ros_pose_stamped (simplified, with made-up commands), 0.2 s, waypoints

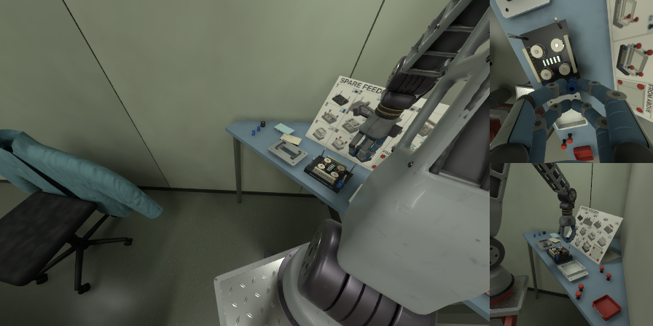R 580 -342 136, -2 0 -100, 17 -99 -1, 12, tips 19 -13 146, 18 15 146, -18 5 145, -18 -6 145. Base. Camera 307 166 527, 66 -21 -73, -30 -95 0
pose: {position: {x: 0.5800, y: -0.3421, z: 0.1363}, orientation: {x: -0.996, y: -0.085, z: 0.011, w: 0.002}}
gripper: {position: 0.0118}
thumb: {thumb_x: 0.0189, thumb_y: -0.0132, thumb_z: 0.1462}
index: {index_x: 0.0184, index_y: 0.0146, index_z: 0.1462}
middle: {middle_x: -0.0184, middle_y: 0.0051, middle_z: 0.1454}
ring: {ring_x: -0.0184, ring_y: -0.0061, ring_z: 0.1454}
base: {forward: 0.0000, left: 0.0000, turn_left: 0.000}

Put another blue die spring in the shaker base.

pose: {position: {x: 0.5605, y: -0.3570, z: 0.1213}, orientation: {x: -0.996, y: -0.085, z: 0.017, w: 0.000}}
gripper: {position: 0.0001}
thumb: {thumb_x: 0.0189, thumb_y: -0.0060, thumb_z: 0.1430}
index: {index_x: 0.0184, index_y: 0.0019, index_z: 0.1414}
middle: {middle_x: -0.0184, middle_y: -0.0056, middle_z: 0.1399}
ring: {ring_x: -0.0184, ring_y: 0.0047, ring_z: 0.1406}
